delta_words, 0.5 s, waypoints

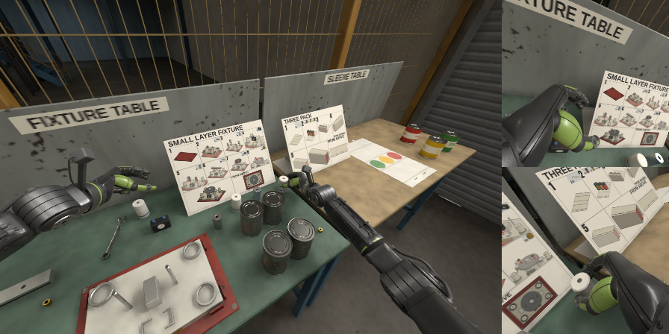R 146 531 605, -73 54 42, 50 0 87, 33, tips 15 23 124, 24 70 125, 6 72 125, -10 40 63, -20 39 56. L -302 351 405, 61 57 54, 67 -1 -74, 60, tips 14 -9 125, 24 -84 126, 6 -84 126, -10 -40 66, -21 -39 59. Base. Camera 583, 0 60 80, 100 0 0

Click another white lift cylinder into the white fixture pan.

R up 26 close 15t501518495i499488497m500492498r500501495l500501496 L right 0 open 1t500501499i500500500r500500500l500500500 B501499500
